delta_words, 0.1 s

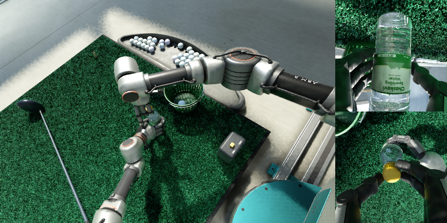R -192 584 346, 0 100 0, 6 0 -100, 25, tips 0 -20 145, 23 16 145, 0 22 147, -23 77 145. L -185 724 341, 28 56 78, -94 0 34, 53, tips 0 38 144, 23 -32 146, 0 -33 146, -23 -31 146. Base. Camera 873, -15 87 47, 99 17 0

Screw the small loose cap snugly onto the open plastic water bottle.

R right 1 down 2 away 3 cw 27 close 15t500508498i500499500m500488497r500500500 L right 0 tipaway 0 close 15t500466489i500521495m500520495r500520495 B500500500
